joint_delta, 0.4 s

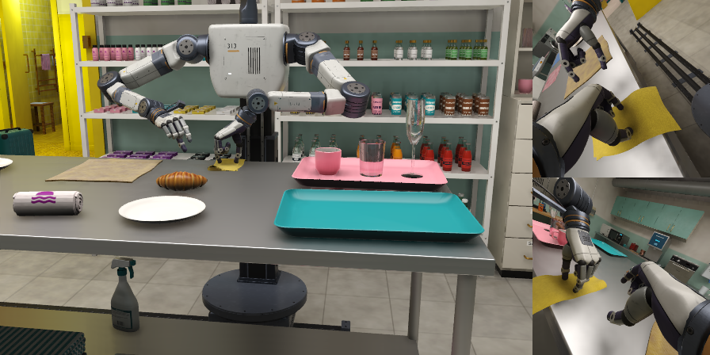R joints 10 67 -43 127 34 -10 34, 438 -137 973, 27 53 -81, 70 46 54, 43, tips 15 7 125, 15 87 125, 6 44 74, -10 41 66, -21 39 59. L joints 55 35 -78 113 67 -56 -12, 409 -6 916, 1 1 -100, -9 100 1, 25, tips 16 -19 124, 15 -74 125, 6 -43 74, -10 -40 66, -22 -39 60. Torso joints 771. Base. Camera 2134 417 1288, -96 -16 -24, -17 99 -1

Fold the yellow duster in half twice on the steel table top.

R297485598543347635413501t500500500i500500500m500500500r500500500l500501499 L497498496495499500497501t501499500i500498500m500500500r500500499l500500500 B500500500
